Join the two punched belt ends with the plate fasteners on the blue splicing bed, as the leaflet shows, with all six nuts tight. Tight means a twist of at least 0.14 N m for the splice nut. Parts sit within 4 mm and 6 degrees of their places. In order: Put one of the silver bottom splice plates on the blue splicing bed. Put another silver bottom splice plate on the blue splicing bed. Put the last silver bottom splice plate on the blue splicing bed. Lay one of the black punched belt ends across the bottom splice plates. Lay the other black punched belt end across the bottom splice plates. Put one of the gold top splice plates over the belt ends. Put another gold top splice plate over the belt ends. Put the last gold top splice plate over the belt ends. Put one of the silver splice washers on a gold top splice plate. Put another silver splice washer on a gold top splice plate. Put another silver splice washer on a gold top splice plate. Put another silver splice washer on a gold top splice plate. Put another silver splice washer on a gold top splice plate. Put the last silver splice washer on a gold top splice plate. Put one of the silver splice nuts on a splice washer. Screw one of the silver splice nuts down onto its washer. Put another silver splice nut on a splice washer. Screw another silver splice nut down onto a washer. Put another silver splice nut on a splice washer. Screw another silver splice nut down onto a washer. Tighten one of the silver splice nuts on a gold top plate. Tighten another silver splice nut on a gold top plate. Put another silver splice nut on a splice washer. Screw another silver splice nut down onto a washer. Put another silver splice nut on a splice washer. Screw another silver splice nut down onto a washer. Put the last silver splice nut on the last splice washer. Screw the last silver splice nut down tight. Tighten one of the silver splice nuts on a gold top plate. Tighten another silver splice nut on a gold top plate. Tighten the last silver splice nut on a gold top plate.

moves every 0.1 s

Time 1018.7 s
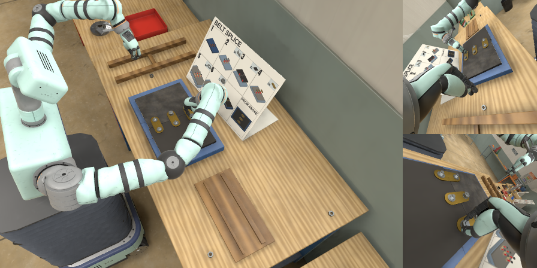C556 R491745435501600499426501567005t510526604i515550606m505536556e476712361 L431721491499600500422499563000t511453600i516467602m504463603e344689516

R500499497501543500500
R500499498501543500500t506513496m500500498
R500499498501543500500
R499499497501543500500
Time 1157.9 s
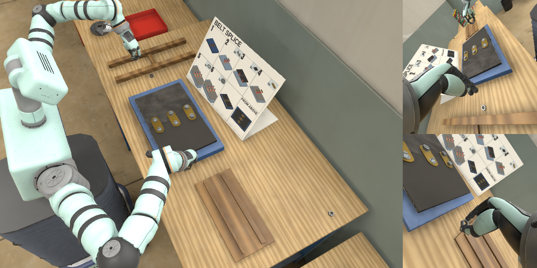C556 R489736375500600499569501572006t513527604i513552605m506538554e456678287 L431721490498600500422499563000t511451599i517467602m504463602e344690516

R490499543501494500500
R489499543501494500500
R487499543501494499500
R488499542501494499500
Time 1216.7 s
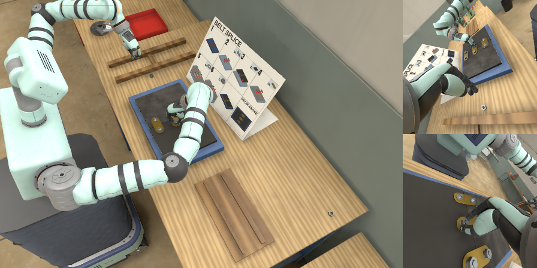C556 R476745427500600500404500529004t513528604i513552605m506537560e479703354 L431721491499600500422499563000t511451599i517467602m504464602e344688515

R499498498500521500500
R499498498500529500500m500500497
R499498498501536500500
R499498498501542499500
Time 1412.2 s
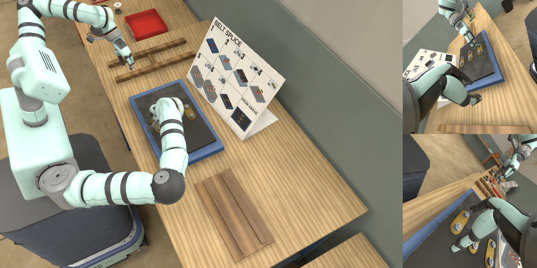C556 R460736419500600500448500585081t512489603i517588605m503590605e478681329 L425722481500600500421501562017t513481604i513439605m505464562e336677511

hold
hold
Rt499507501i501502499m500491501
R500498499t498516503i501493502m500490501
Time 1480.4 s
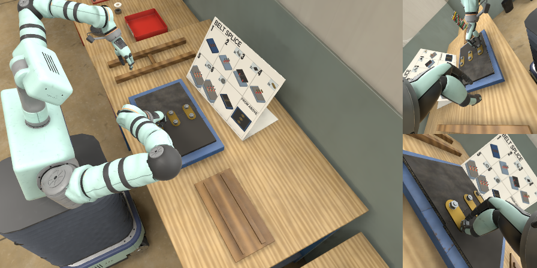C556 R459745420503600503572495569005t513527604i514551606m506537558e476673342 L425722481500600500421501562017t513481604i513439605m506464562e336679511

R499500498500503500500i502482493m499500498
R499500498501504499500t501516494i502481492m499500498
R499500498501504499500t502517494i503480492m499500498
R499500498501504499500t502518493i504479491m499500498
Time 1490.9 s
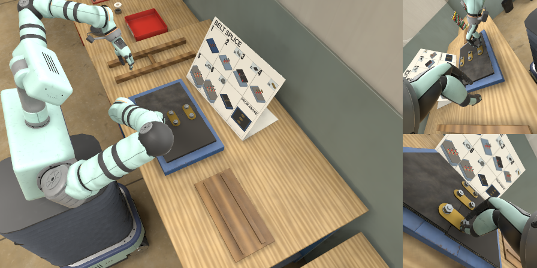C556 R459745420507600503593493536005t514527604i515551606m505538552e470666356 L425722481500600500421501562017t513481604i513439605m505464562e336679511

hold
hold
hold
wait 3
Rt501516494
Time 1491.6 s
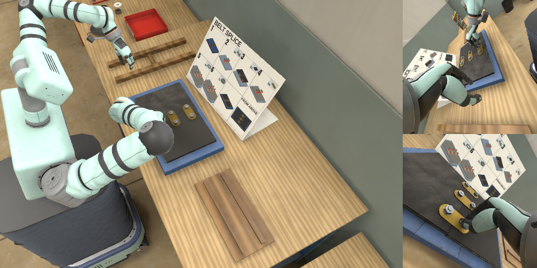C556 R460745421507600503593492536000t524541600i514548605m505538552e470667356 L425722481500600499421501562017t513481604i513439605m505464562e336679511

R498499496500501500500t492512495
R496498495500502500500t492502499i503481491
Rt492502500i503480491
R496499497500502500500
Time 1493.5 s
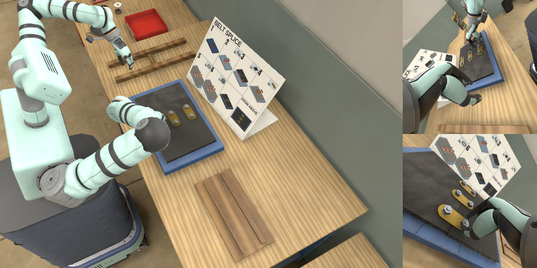C556 R459745420508600503595492530020t512516604i513561605m505537560e469665358 L425722481501600500421501562017t513481604i513439605m505464562e336679511

Rt499495501
Rt503511500
Rt504515500
hold
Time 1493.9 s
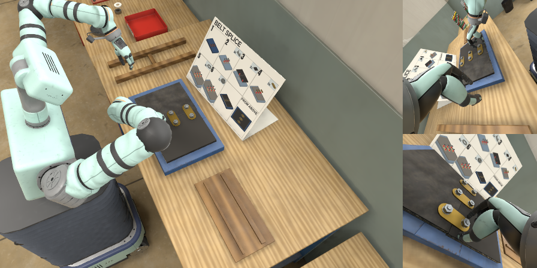C556 R459745420508600502595492530022t511514604i513560605m505537563e469665358 L425722481501600500421501562017t513481604i513440605m505464562e336679511

Rt501505500
hold
hold
R500498499500501502500
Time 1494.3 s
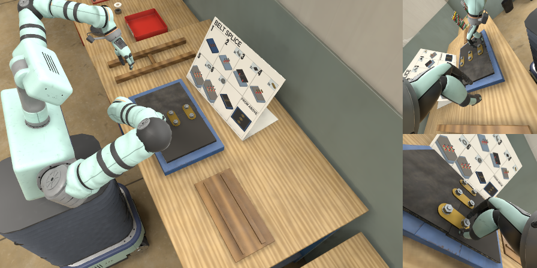C556 R459745420508600502595492530017t512519604i513560605m505537563e469665358 L425722481500600500421501562017t513481604i513440605m505463562e336679511

R500497499499500504500
hold
hold
hold
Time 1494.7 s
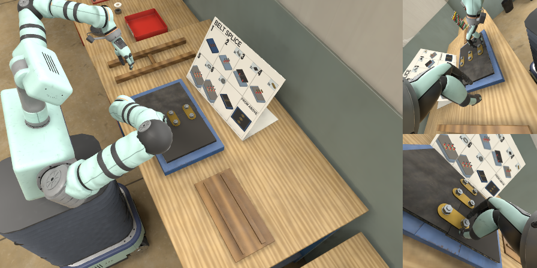C556 R459745420504600501595496531017t513519604i513560605m505537563e470666357 L425722481500600500421501562017t513481604i513440605m505464562e336679511

hold
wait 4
R499495499500497500500
R499492499500492500500
R499491499500488500500
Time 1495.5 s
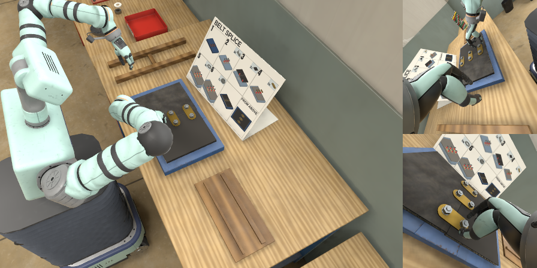C556 R459743420504600501593495536017t513519604i513560605m505537563e470666355 L425722481501600500421501562017t513481604i513440605m505464562e336679511

R499491499500486500500
R498493500500484500500
R498496502500483500500
R498498504501483500500
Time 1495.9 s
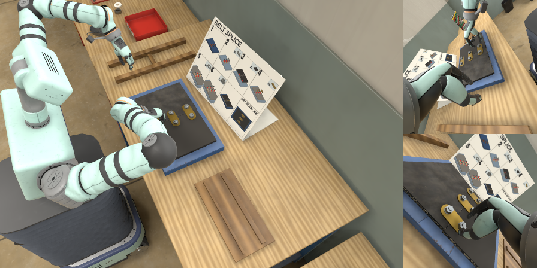C556 R458741421504600502582496557017t513519604i513560605m505537563e473669347 L425722481501600500421501562017t513481604i513440605m505464562e336679511

R498498504501482500500
R497499503500482500500
R497499503500482501500
R498499503500483501500
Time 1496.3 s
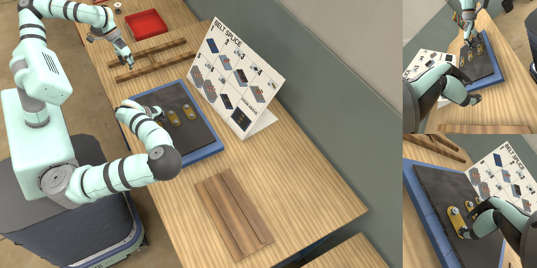C556 R457741423503600503563496577017t513519604i513560605m505537563e476674341 L425722481501600500421501562017t513481604i513440605m505464562e336679511

R498499503501483500500
R498499503501482500500
R497498503500482500500
R497499503500483500500
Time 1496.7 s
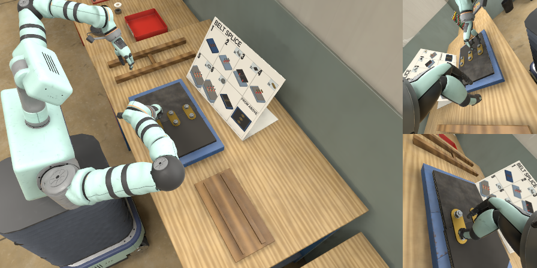C556 R457741425502600504540496592017t513519604i513560605m505537563e478678337 L425722481500600500421501562017t513481604i513440605m505464562e336679511

R498499503501483501500
R498499503500482501500
R497499504500482500500e501502498
R497499504500482500500
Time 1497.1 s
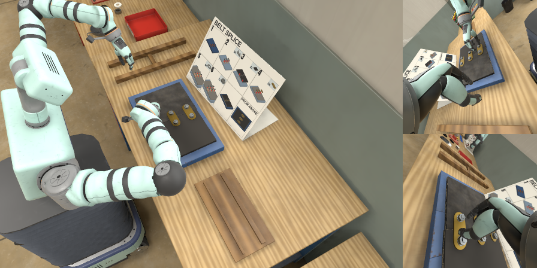C556 R456741426501600504517496598017t513519604i513560605m505537563e479681335 L425722481500600500421501562017t513481604i513440605m505464562e336679511

R498499503500483500500
R498499503500483500500
R497499503500482500500
R497498504501482500500
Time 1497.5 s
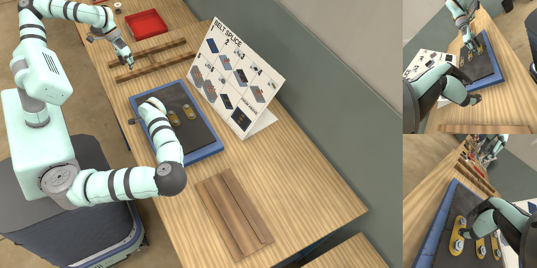C556 R455741428500600504490496599017t513519604i513560605m505537563e479683335 L425722481501600500421501562017t513481604i513440605m505464562e336679511

R498499504501483500500
R498502503500486500500
R498505501500489500500
R498506500500493500500
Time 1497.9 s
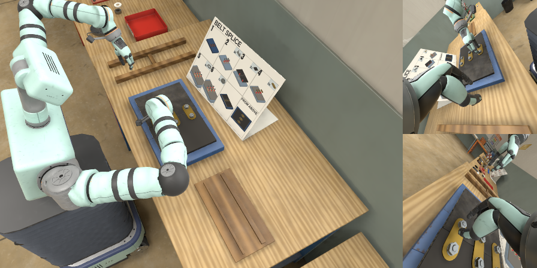C556 R454742431499600504466496594017t513519604i513560605m505537563e481688337 L425722481500600500421501562017t513481604i513440605m505464562e336679511

R499506499
hold
hold
hold
hold
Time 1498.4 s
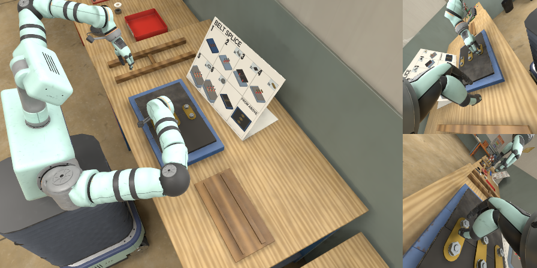C556 R454744431498600504464496593017t513519604i513560605m505537563e481690338 L425722481500600500421501562017t513481604i513440605m505464562e336679511

hold
R500499499500493500500
R501500500500485500500
R500499500501483500500
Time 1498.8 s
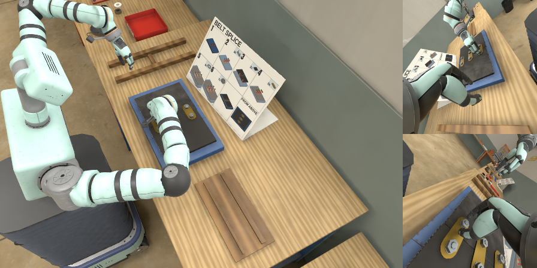C556 R454744431498600503450496587017t513519604i513560605m505537563e481692339 L425722481500600500421501562017t513481604i513440605m505464562e336679511

R499499499501484500500
R499498499500490500500e499505505
R499498499
hold
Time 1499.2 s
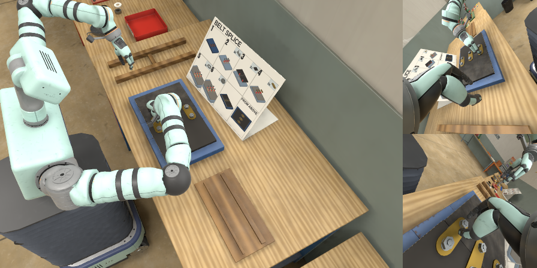C556 R454744431498600503440496580017t513519604i513560605m505537563e481694341 L425722481500600500421501562017t513481604i513440605m505464562e336677511

hold
hold
hold
hold
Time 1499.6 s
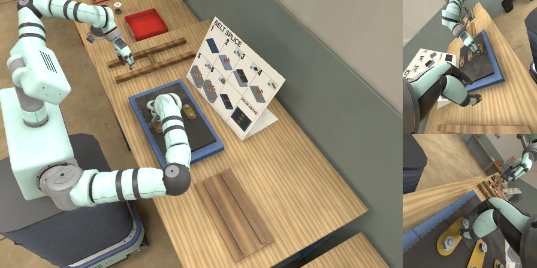C556 R455744431497600503440496580017t513519604i513560605m505537563e481695341 L425722481500600500421501562017t513481604i513440605m505464562e336678511

hold
R500499499
hold
R500500499
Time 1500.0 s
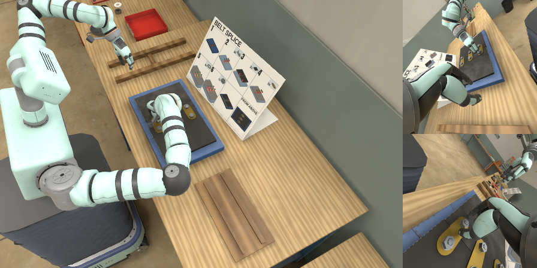C556 R455744431498600503441496580017t513519604i513560605m505537563e481695341 L425722481500600500421501562017t513481604i513440605m505464562e336678511

R500500499
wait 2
Rt500502500i499499500
Rt500504500i499496500
hold
Rt500505500i500496500
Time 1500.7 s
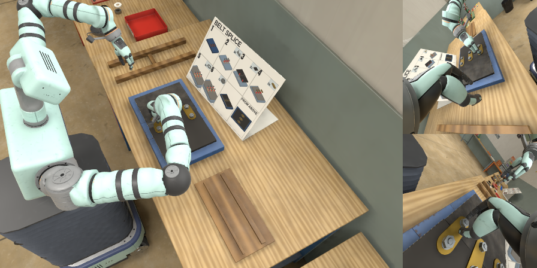C556 R455745431498600503441496580015t513521604i513559605m506536562e481695341 L425722481500600500421501562017t513481604i513440605m505464562e336678511

Rt500504500i500495500
Rt500504500
Rt500504500i500495500
Rt500504500i500495500
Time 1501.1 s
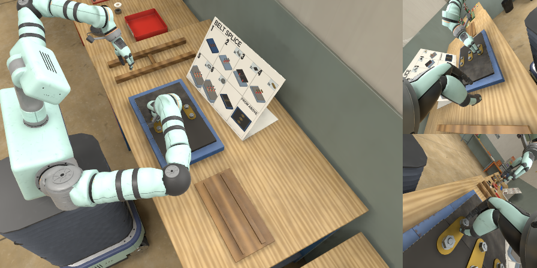C556 R455745431498600503441496580008t513525605i514555606m506536562e481695341 L425722481500600500421501562017t513481604i513439605m505464562e336678511

Rt500505500i500495500
Rt500505500i500494500
Rt500506499i500492499
Rt500507499i500491499
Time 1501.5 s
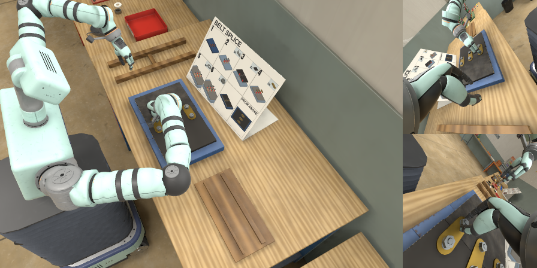C556 R455744431498600503441496580006t513526605i514554607m506536562e481695341 L425722481500600500421501562017t513481604i513439605m506464562e336678511

Rt500508499i500489499
hold
Rt500509499i501488498
Rt500510499
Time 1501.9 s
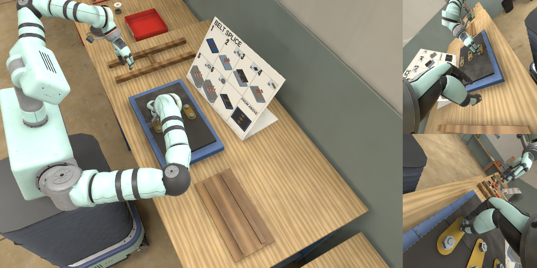C556 R455744431498600503441496580006t513526606i513554608m506536562e481695341 L425722481500600500421501562017t513481604i513439605m506464562e336678511

Rt501514496i503481495m500501500
Rt502523491i504472490m500500498
R499501498500501500500t502530487i505466485m500500497
R499501498501503500500
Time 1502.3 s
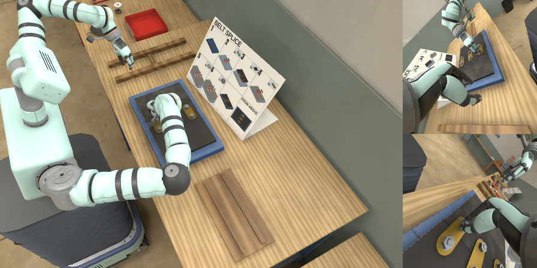C556 R455744431498600503441496581001t513529606i514548607m505536560e481695341 L425722481500600500421501562017t513481604i513439605m506464562e336678511

R499500498501504501500t502527489m500500497
R499500498500504501500t502529488i506470486
R499501498500503500500m500500497
R499501498500503500500
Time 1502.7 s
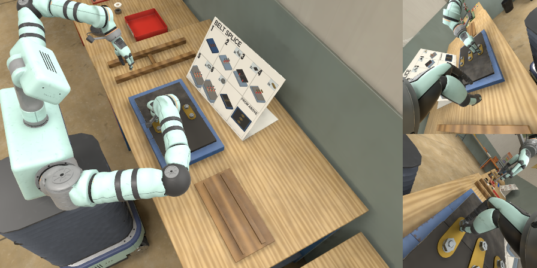C556 R455744431497600504446495584005t513527606i513550607m506537559e481694340 L425722481501600500421501562017t513481604i513439605m506464562e336678511

R499501499500504500500m500500497
R499501499501504500500
R499501499501503500500t503530488
R499501499500503500500
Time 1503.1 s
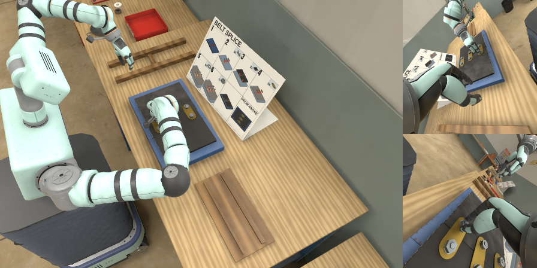C556 R454744431498600504451495587005t512527606i513550607m506538558e481693339 L425722481500600500421501562017t513481604i513439605m506464562e336678511

R499501499500504500500m500500497
R500500499501504501500
R500500498501504501500
R500501498500504500500
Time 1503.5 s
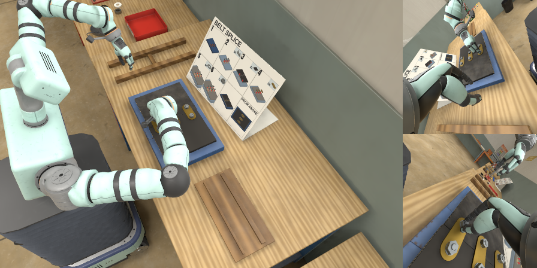C556 R454744431497600505456494589006t511526606i513550607m506539557e481692338 L425722481500600500421501562017t513481604i513439605m506464562e336678511

R500501499500504500500m499500498
R500501499501504500500m499500498
R500501499501503500500
R500501499500503500500m500500498
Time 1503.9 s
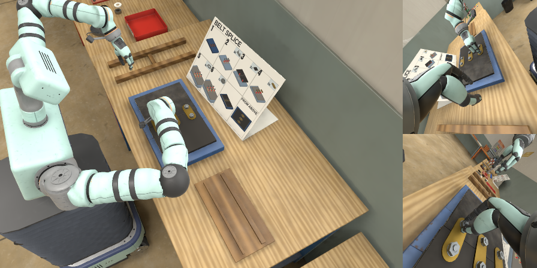C556 R454744431498600505460494592006t510526606i513550607m505539556e481691338 L425722481501600500421501562017t513481604i513439605m506464562e336678511

R500501499500504500500
R501501499501504500500
R501501499501504501500
R501501499500504501500
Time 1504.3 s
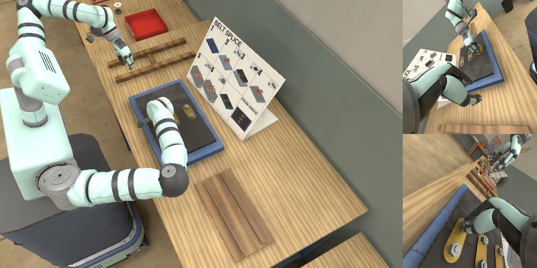C556 R454744431498600506465494594006t509526606i513550607m506540556e481690337 L425722481501600500421501562017t513481604i513439605m506464562e336678511

R501500499500504500500
R501501499501504500500i505471487m500499498
R501501499501504500500
R502501498500504500500
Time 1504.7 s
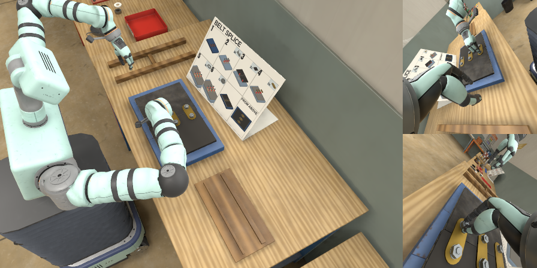C556 R454744431498600506471493596001t508529605i514546606m506539554e480689337 L425722481501600500421501562017t513481604i513439605m506464562e336678511

R501501498500503500500t507527489m500499499e499495501
R500501498500503499500e499496501
R500501498500504499500e500499500
R501501498500504500500
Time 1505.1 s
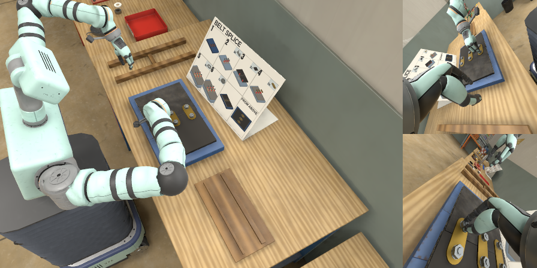C556 R454744431499600506477493597000t506529605i514546606m506538553e480686337 L425722481501600500421501562017t513481604i513439605m506464562e336678511

hold
hold
R500500499
hold
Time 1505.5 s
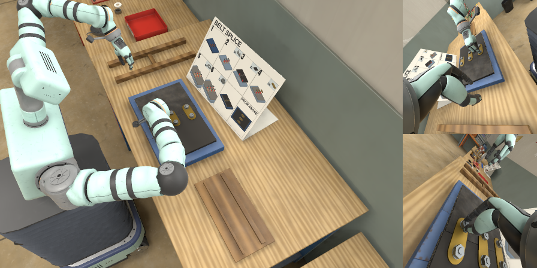C556 R454745431498600506479494597000t506531605i514546606m506538553e480686337 L425722481501600500421501562017t513481604i513439605m506464562e336678511

Rt509525490
Rt508517494i502483493m500499502
Rt508502499i499501499m500500505
Rt508491500i498514500m499499508
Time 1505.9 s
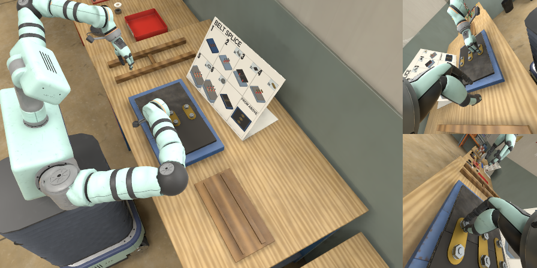C556 R454745431498600506479494597002t504528604i516548607m506537555e480686337 L425722481500600500421501562017t513481604i513439605m506464562e336678511

Rt509490500i497514499
Ri498511499m500500504
Rt503492500i498507499m500499501
Rt502493500
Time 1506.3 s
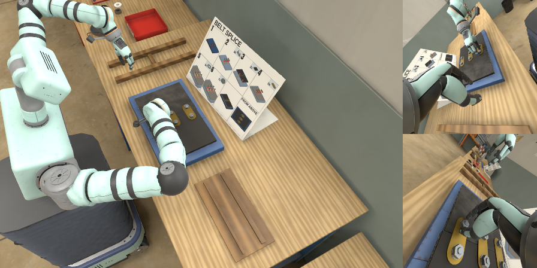C556 R454745431498600506479494597013t512522604i513558606m505538562e480686337 L425722481500600500421501562017t513481604i513439605m505464562e336678511

Rt502494500
R499500498501500500500
hold
Rt501497501
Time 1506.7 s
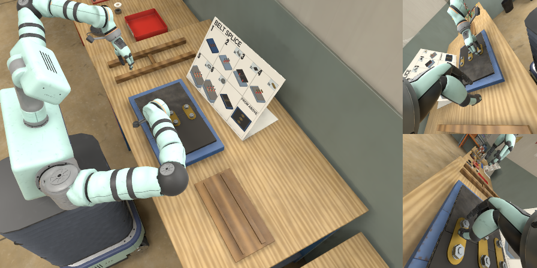C556 R454745431498600507478493597018t514518604i513560605m505537562e480686337 L425722481501600500421501562017t513481604i513439605m505464562e336678511

Rt500497501
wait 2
R500500499499500500500t500498501
R500499499
R500499498499500499500t499498501
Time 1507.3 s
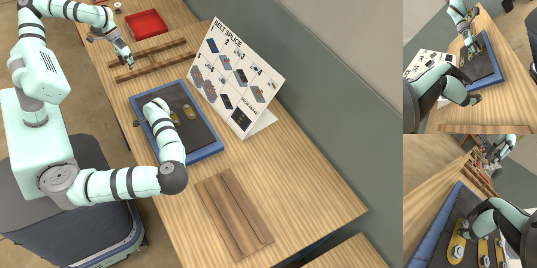C556 R454745431499600505479495598018t514518605i513560605m505537562e480686338 L425722481500600500421501562017t513481604i513439605m505464562e336678511

R499499498499500499500
R499499499499500500500
hold
Rt499499500
Rt499500500
hold
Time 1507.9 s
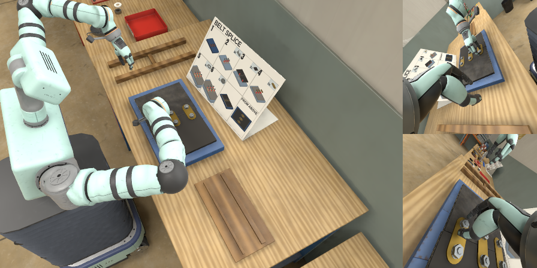C556 R454745431499600504479496598018t513517605i513560605m505537562e480685338 L425722481500600500421501562017t513481604i513439605m505464562e336678511

R499497499
R499496499t499501500
hold
hold
hold
